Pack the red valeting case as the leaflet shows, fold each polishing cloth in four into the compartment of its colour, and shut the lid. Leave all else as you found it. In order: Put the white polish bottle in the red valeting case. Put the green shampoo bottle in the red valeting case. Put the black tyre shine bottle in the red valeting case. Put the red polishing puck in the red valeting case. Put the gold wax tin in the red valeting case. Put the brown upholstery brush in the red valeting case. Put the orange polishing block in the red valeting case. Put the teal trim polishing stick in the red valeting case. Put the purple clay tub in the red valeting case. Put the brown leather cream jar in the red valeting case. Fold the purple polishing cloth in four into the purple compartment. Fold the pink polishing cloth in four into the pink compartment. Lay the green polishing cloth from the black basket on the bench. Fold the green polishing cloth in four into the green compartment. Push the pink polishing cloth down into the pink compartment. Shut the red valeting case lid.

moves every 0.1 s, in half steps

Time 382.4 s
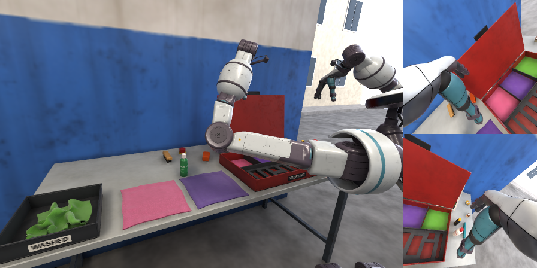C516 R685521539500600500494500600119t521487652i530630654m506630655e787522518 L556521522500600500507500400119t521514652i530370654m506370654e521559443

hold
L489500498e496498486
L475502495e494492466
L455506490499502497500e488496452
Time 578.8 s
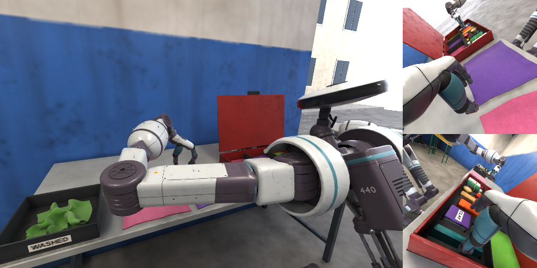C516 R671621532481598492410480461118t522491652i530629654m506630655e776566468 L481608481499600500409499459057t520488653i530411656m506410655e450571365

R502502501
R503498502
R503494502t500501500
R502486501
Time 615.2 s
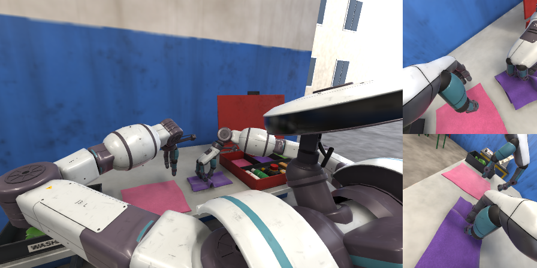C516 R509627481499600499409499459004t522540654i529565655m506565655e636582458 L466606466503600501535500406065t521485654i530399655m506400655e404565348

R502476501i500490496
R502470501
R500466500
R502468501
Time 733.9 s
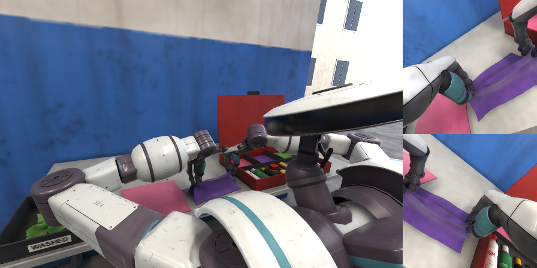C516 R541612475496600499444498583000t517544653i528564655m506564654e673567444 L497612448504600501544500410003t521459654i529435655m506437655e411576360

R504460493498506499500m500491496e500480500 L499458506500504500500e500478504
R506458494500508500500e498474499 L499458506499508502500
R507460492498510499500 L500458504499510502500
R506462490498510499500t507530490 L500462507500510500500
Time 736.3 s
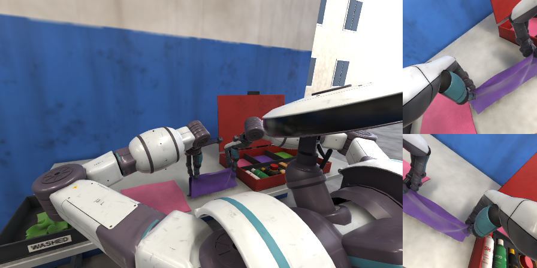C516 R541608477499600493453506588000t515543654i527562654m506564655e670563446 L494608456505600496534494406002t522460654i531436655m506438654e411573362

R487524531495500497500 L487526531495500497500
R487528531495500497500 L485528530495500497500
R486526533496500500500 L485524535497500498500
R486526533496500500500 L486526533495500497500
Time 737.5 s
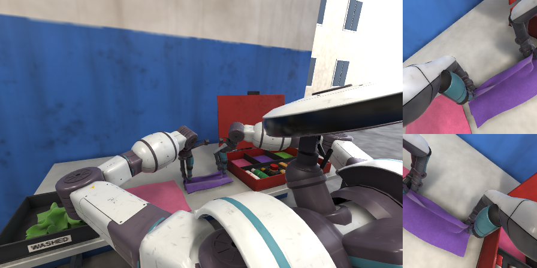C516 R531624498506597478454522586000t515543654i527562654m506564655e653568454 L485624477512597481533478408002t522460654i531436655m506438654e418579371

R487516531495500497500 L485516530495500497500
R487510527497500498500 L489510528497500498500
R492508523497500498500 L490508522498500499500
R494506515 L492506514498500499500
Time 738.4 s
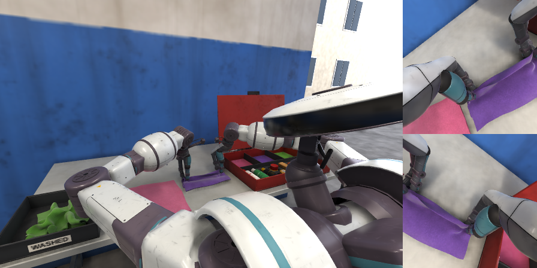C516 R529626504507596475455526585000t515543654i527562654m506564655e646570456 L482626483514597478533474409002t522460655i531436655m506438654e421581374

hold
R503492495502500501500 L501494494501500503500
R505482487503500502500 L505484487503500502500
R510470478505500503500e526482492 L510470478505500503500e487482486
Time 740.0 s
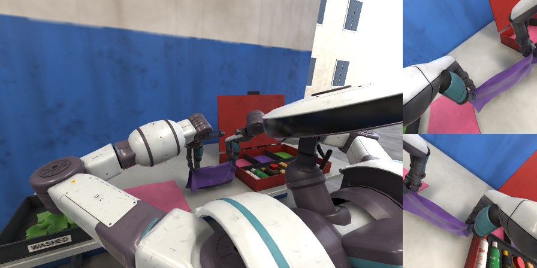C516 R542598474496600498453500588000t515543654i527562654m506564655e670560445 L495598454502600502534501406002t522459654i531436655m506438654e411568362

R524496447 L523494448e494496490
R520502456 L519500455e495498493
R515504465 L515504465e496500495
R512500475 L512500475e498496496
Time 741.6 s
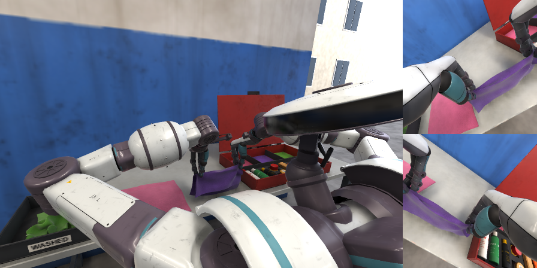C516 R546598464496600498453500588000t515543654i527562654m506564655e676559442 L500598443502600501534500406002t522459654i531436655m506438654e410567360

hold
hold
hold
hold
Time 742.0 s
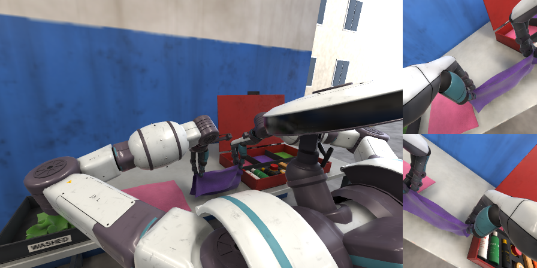C516 R546598464496600498453500588000t515543654i527562654m506564655e676559442 L500598443502600501534500406002t522459654i531436655m506438654e410567360

hold
hold
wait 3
R499506506 L497506505
R496512511 L496512511
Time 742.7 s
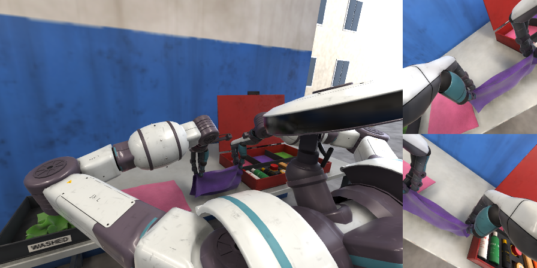C516 R546598464496600498453500588000t515543654i527562654m506564655e676559442 L500598443502600501534500406002t522459654i531436655m506438654e410567360

R494518519 L493518517
R491522525 L489522524
R489524528 L486522529
R486524533 L486522533
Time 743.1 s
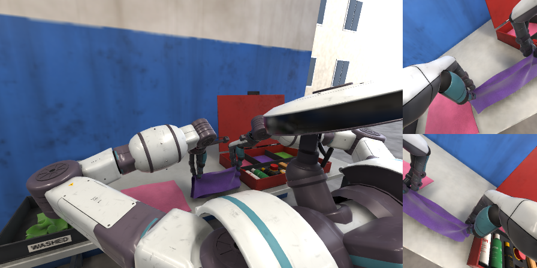C516 R544603469497600497453501588000t515543654i527562654m506564655e674562443 L498602448502600501534500406002t522459654i531436655m506438654e410570360

R484520537498500499500 L484520537498502499500
R483518538497500498500 L483520538497500498500e501506505
R483518538e477500512 L481520537497500498500
R483518538498500499500 L483520538497500498500
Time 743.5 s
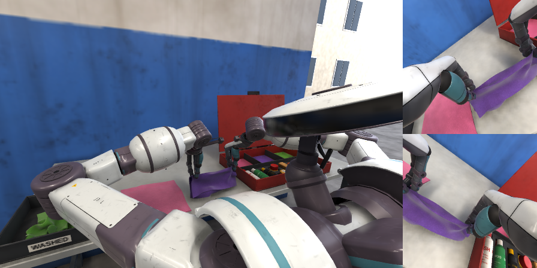C516 R541607477498600495453503588000t515543654i527562654m506564655e670563446 L494607456503600498534497406002t522459654i531436655m506438654e411572362

R484518537497500498500 L484518537497500498500
R485526535495500497500 L485524535495500497500
R485526535494500499500 L485526535495500497500
R486528533494500499500 L485528535495500497500
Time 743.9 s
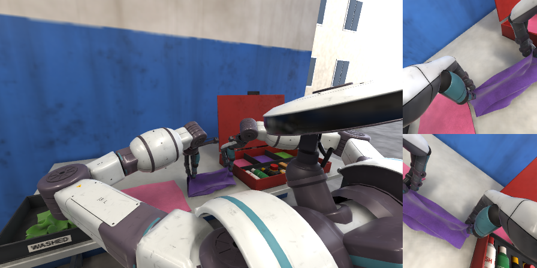C516 R537612484500600491453508588000t515543654i527562654m506564655e665565449 L491611463505600494534492406002t522459654i531436655m506438654e413574364

R486528533492500498500 L484528532493500496500
R486526533493500496500 L484528532493500496500
R484526532493500496500e471502514 L486528533493500496500
R486528533491500495500e471502514 L486528533491500495500
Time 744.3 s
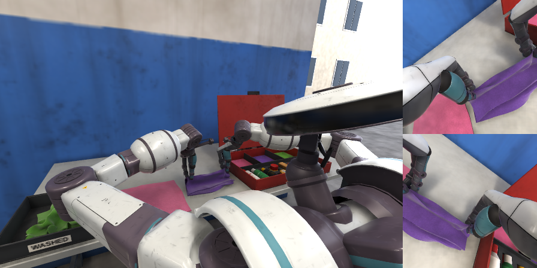C516 R534618491502599485453514587000t515543654i527562654m506564655e659566451 L488617470508599488534486407002t522459654i531436655m506438654e415578367

R485528535490500497500e469506514 L484528532491500495500e511504518
R485526535490500497500 L483526534490500497500
R486522533493500496500 L486522533492500498500
R487518531495500497500 L487518531495500497500
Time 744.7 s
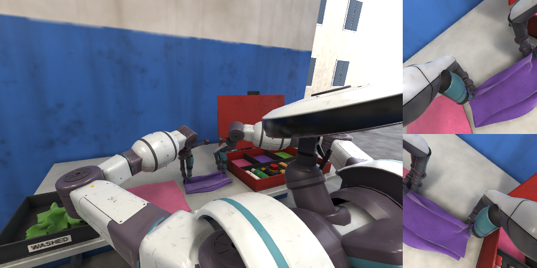C516 R531623498506597478454522586000t515543654i527562654m506564655e652568454 L485623477511598481533478408002t522459654i531436655m506438654e418579371

R490516526497500498500 L487516527497500498500
R490512522497500498500 L489514524497500498500
R493510517 L492510518497500498500
R495506513498500499500 L493508512
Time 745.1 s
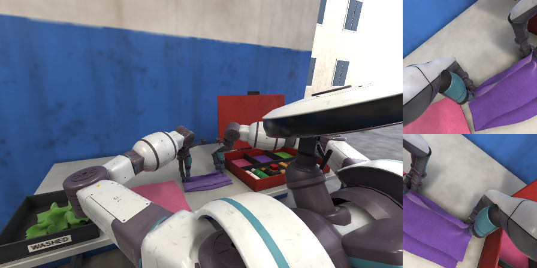C516 R529626502507597475454525585000t515543654i527562654m506564655e647569456 L483626482513597478533475409002t522459654i531436655m506439654e420580374

R498504508
hold
hold
hold
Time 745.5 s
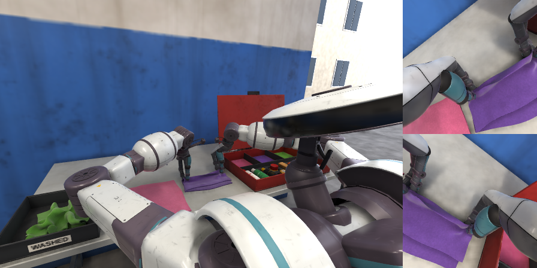C516 R529626503507596475454526585000t515543654i527562654m506564655e646570456 L483626483513597478533475409002t522460654i531436655m506439654e421580374

Rt509527491i502486494m501494496 Lt500483495i498509497m500501499
Rt507507497i502507501m500509499 L499502502t500498498i499490502m500487501
Rt506485500i502525502m500528502 Lt499515499i499475501m500476502
Rt505475500i500529500m500530500 Lt500522499i500469499m500472501
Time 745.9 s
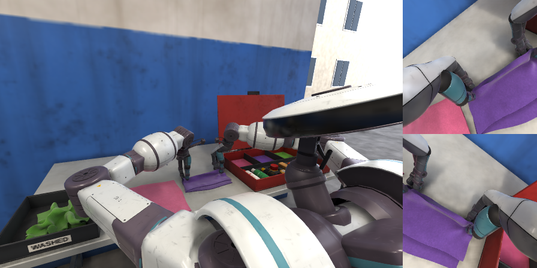C516 R529627503507597475454526585018t520540653i530575656m506580656e646570456 L482626483513597478533475409021t522464653i530423658m505422655e421580374

Rt504470500i500526499m500524500 Lt500523499i500473496m500482499
Rt501485499i500516498 Lt500512500i500486498m500486499
Rt500496500m500503500 Lt500503500i500496499
Ri500503500
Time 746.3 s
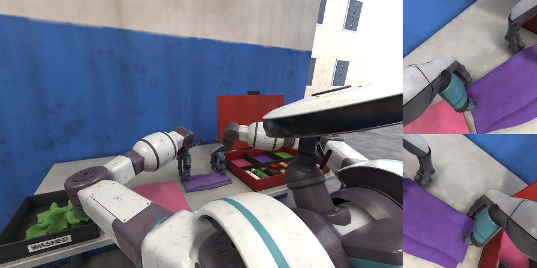C516 R529627503507597475454526585058t522518653i530596654m506597655e646570456 L482626483513597478533475409057t521481653i530403655m505405655e421581374

Li500501500
Rt500501500
R499500502i500499500 L499500502
R498500503 L498500503
R497498505 L497498505
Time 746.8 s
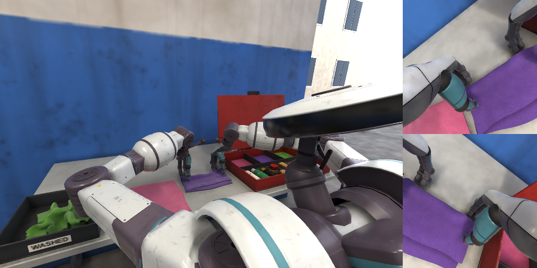C516 R529626504507597475454526585056t521520653i530596655m506596655e646570456 L482626483513597478533475409056t522480653i530404655m505404655e421581375

R496496507 L496496507
R495492509 L498492508
R496488507 L498488508
R500478507499494502500e501486498 L496478502500504500500
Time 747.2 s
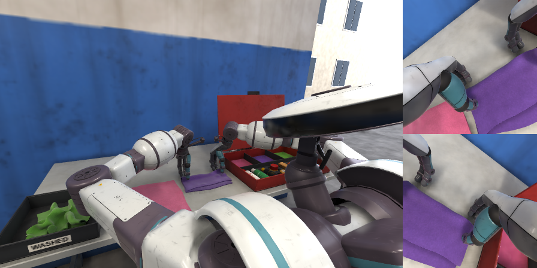C516 R528625505507596475454526585056t521520653i530596655m506596655e645569457 L482625485513597478533474409056t522480653i530404655m505404655e421580375

R508466507501486503500 L492466491503514499500
R512454507502476504500 L489454482506524501500
R513454505503470506500 L491452476507532500500
R508458507502466508500 L499456478507534500500
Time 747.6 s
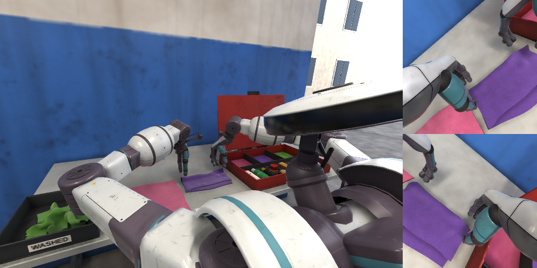C516 R530616507508597477441523577056t521520653i530596655m506596655e648566456 L480616482509597479518478404056t522480653i530404655m505404655e418577371

R502474504502464508500 L505472482507536500500e481492477
R496486502503464506500e505502499 L512484484507536500500
R493490500501466505500 L514488483507536500500
R488486497500466507500 L518488480507536500500
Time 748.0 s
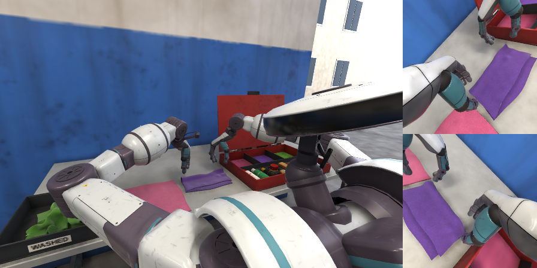C516 R529612508509598482422518559056t521520653i530596655m506596655e649567455 L482611478504599483492484402056t522480653i530404655m505404655e415576367

R487492495502466508500 L522492478505534499500
R486490497502464508500 L525490480505534499500
R484492496503464506500 L527492481507536500500
R482494495503466506500e483506506 L526492483508536498500
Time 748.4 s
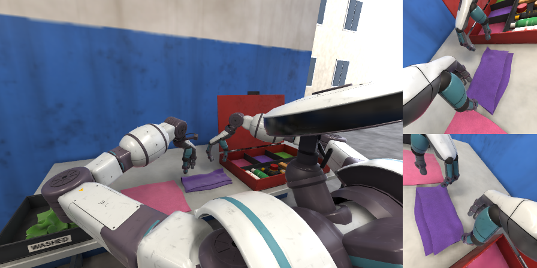C516 R526610507508599486408513537056t521520653i530596655m506596655e646570456 L487609474500599488467489406056t522480653i530404655m505404655e414578365

R481496494501466505500e481506505 L526496483508536498500
R481494494500466507500e478508506 L527496485507534500500
R480496491500464507500 L527496490507534500500
R480500491503464506500 L532500493505536499500
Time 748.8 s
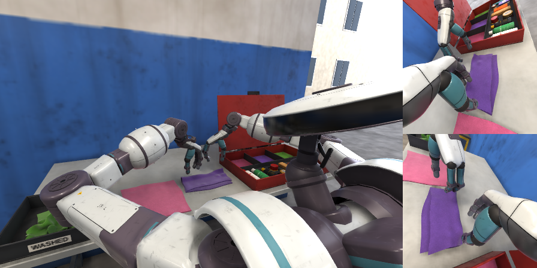C516 R522609505506599489401507512056t521520653i530596655m506596655e642571457 L492608471498600494443494418056t522480653i530404655m505404655e413580364

R475502488503466506500 L533504496505536499500
R468504484501466505500 L537508500507536500500e512510516
R464508479501466505500 L542510503507534500500
R459514474503466506500 L546514504507534500500
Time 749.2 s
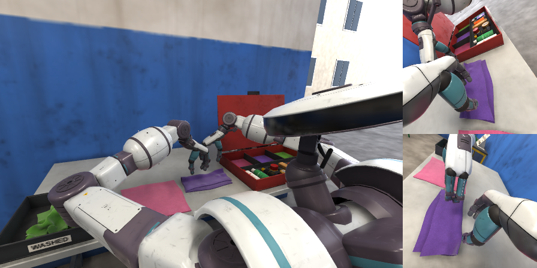C516 R517609503504600493401503490056t521520653i530596655m506596655e635575459 L499609471497600500426498433056t522480653i530404655m505404655e416583368

R459518472503468506500e462514506 L547518506507532500500
R459518474501472505500e462512506 L545518510504528500500
R463514476500476504500e465512505 L540516511504524500500
R471516479501482503500e470512504 L532514509503520499500
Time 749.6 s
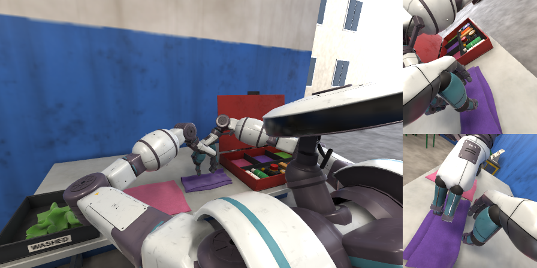C516 R507613497501600495406499466056t521520653i530596655m506596655e627578460 L510613473497600505412500453056t522480653i530404655m505404655e421587374

R478510485501486503500 L524510507503514499500
R487506490501492503500 L514504503503508499500
L506504501
hold
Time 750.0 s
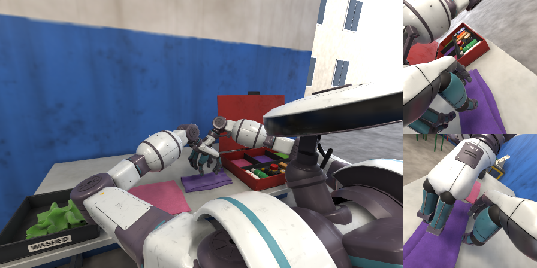C516 R504615494500600496409498460056t521520653i530596655m506596655e624580460 L513615474498600507409501459056t522480653i530404655m505404655e423588376

hold
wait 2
R502506497 L501508498
R502516492 L499516497
R504528489 L500528496502500501500
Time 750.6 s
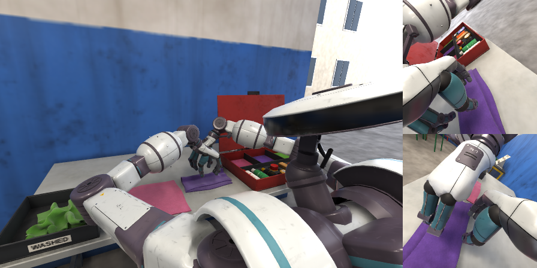C516 R504616493500600496408498460056t521520653i530596655m506596655e625580460 L513616474498600507409501459056t522480653i530404655m505404655e423589376

R504534489 L500534496
R503538490 L499538497502500501500
R501538494 L498536499
R499532497500498500500e503508499 L500532500e497510494
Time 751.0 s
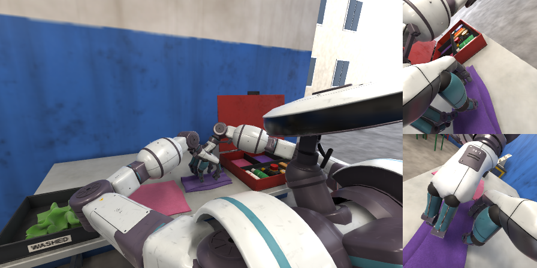C516 R505624492500600496408498460056t521520653i530596655m506596655e627585460 L513624473498600508409501459056t522480653i530404655m505404655e423593374

R500524500 L500524500
R500512500
hold
Rm500501500 L500500500
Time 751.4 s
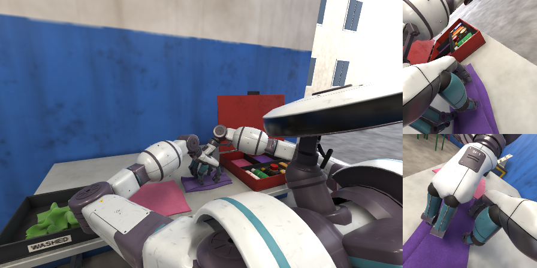C516 R505626492499600496409497459056t521520653i530596655m506595654e627585460 L513627473498600508409501459056t522480653i530404655m505404655e423594373

hold
hold
hold
hold
R500504500 L500504500
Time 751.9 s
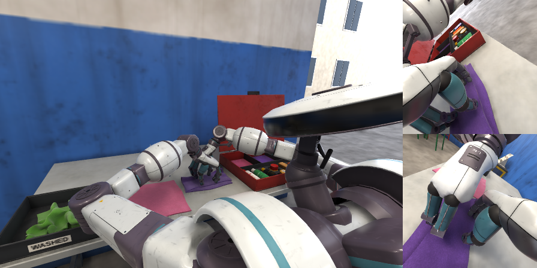C516 R505627491500600496409498459056t521520653i530596655m506596654e627585460 L513627473498600508409501459056t522480653i530404655m505404655e423594373

R500510500 L499508502
R500512500 L499512502
L500510500
hold
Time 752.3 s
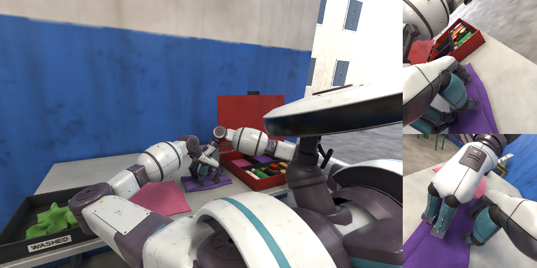C516 R505628491500600496409498459056t521520653i530596655m506596654e627586459 L513628473498600509409501459056t521480653i530404655m505404655e423594373

L499506502
hold
Lm501500500
hold
Rm500501501
hold
Ri501501500
Rt501502500i500499500m500499500 Lt500499500i500501500m500502500
Rt500505500i500495500m500495500 Lt500495500i500505500m500505500
R500506500m500494500
Rt500505500i500495500 Li500505500m500505500
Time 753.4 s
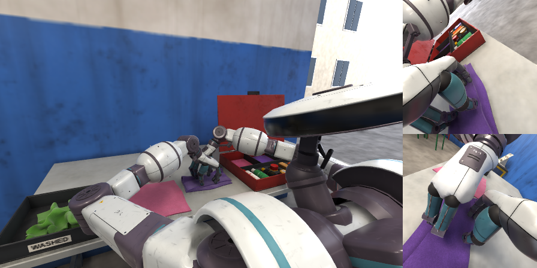C516 R505628491500600496409498459050t521522653i530593655m506592655e627586459 L513628473498600509409501459050t521478653i530407655m506407655e423594373

Rt500504500i500495500m500494500 Lt500496500i500505500m500505500
Rt500504500i500495500m500494500 Lt500496500i500505500m499505500
Rt500504500i500495500 Lt500496500i500505500m500505500
Rt500505500i500495500m500494500 Lt500496500i500505500m500505500
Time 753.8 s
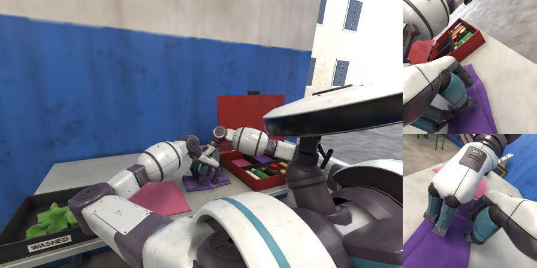C516 R505628491500600496409498459041t521525653i530587655m506586655e627586459 L513628473498600509409501459042t521474653i530412655m506413655e423594373

Rt500505500i500495500m500494500 Lt500495500i500505500m500505500
Rt500505500i500495500m500494500 Li500505500m500505500
Rt500505500i500495500m500494500 Lt500495500i500505500m500505500
Rt500505500i500495500m500494500 Lt501495500i500505500m500505500
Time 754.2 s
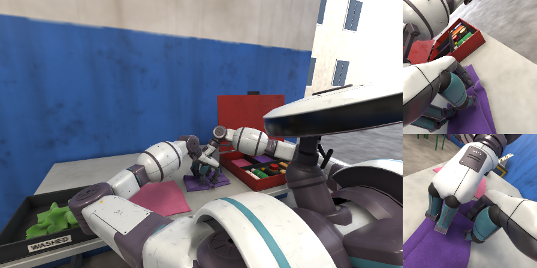C516 R505628491500600496409498459030t521529653i530581655m506579655e627586459 L513628473498600509409501459032t521471653i529418655m506418655e423594373

Rt500506500i500495500m500494500 Lt501495500i500505500m500505500
Rt500506500i500495500m500494500 Lt501494500i500505500m500505500
Rt500506500i500495500m500494500 Lt500494500i500505500m500506500
Rt500506500i500495500m500494500 Lt500494500i500505500m500506500
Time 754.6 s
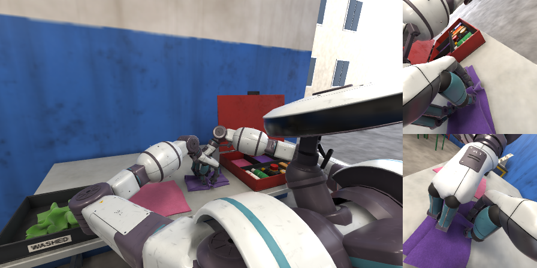C516 R505628491500600496409498459019t521534654i530576655m506573655e627586459 L513628473498600509409501459021t521465654i529423655m506424655e423594373

Rt500507499i500495500m500493499 Lt500494500i500505500m500506500
Rt500508499i500494500m500493499 Lt500493500i500506500m500506500
Rt500503499i500494500m500493499 Lt500493499i500506499m500507499
R501506503i500493499m500498499 Lt501492499i500506499m500507499
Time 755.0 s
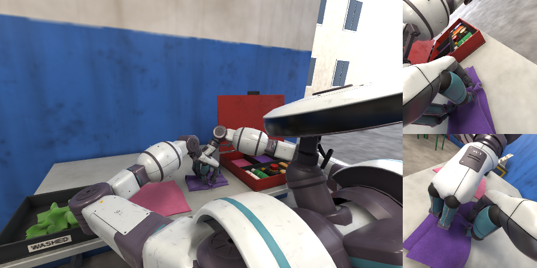C516 R505628491500600496409498459012t522537654i530572656m506568656e627586459 L513628473498600509409501459012t520461654i529428655m506429655e423594373

Ri500491499 Lt501496499i500507499m500507499
Ri500491499 Lm500502499
Rt499507499i500494498m500496499 Lt501496499i500503500m500502499
Rt500517496i500489495m500492497 Lt502489498i500504498m500504498
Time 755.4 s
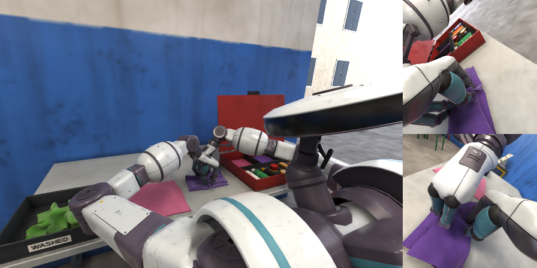C516 R505627491499600496409498459011t523536654i530567656m506569655e627586459 L513628473498600509409501459009t520461654i529432655m506432655e423594373

Rt501527492i499483492m501488495 Lt502484496i500507497m501506498
Rt502530490i499482491m501488495 Lt503480495i500510496m501507497
hold
Rt501526491 Lm500507497
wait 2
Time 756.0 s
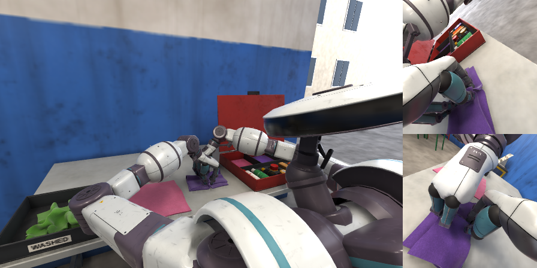C516 R505627491500600496409498459003t523542653i529567655m506565655e627586459 L513627473498600509409501459006t520458654i530432655m505432655e423594373

Ri499480492m501489495 L498506499
R499504502t501526491 L498504499
R499502502 L498502499
R501500503 L500500500m501508497
R501496503t502527490i500480491 L500496500
R501490503m501489494 L500490500t503482495
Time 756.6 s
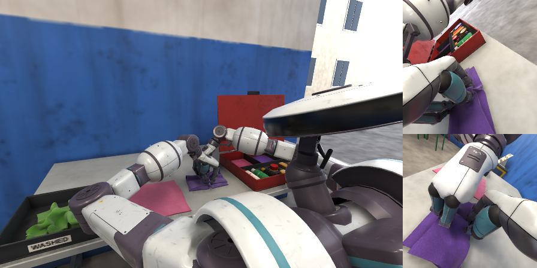C516 R505627491500600496409498459003t523542653i531566655m506564655e627585460 L513627473498600508409501459006t520458654i530432655m506433655e423594373

R500484500 L500484500
R500476500 L501478498
R500470500 L501472498502500501500
R500464500502500501500i497481492 L498466499i499510497
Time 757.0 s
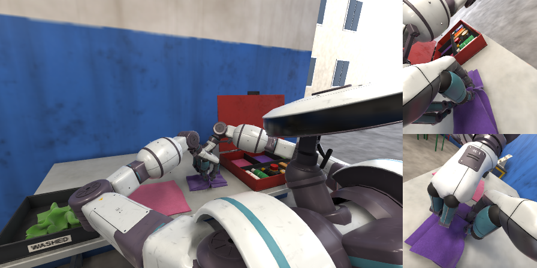C516 R505621491500600496409498459002t524542653i532565655m506564655e626584460 L513621473497600509409501460005t520458654i530432655m506433655e423592374

R500458500503500502500 L498460499502500501500
R502452501504500500500e503470502 L498454499503500502500
R502450501504500500500e503468502 L500448500503500502500i500511496m500508497
R501448498503500502500e501472503 L498448499503500502500t503481494
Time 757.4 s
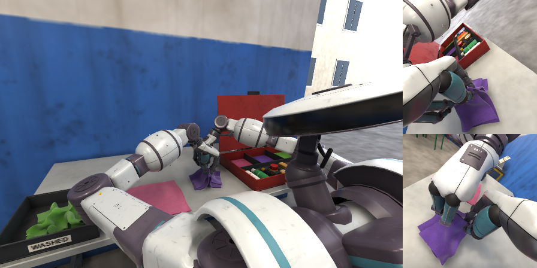C516 R505611492499600499409498459002t525541653i534565655m506563655e627578460 L513611473496599512408501460005t519458654i530433655m506433655e422587375

R501450498503500502500 L501452498
R500448500 L500450500503500502500e498468503
R499448502503500499500 L500450500e498468503
R500450500504500500500 L499448497503498502500e498470503
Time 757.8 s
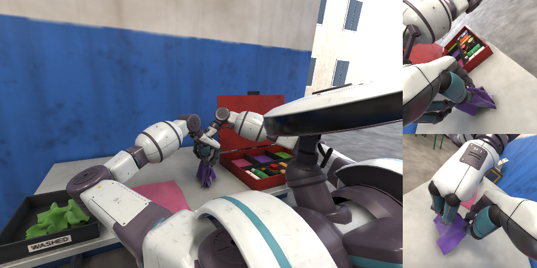C516 R505602492498600501409498460002t525541653i534565655m506563655e627573461 L513602473495599514408501460005t519458654i530433655m505433655e422581376

R501450498 L501450498e500474504
R501448498503500502500 L501448498503500502500e501472505
R500448500 L502450501e501472505
R500452500503498502500 L500452500502500501500
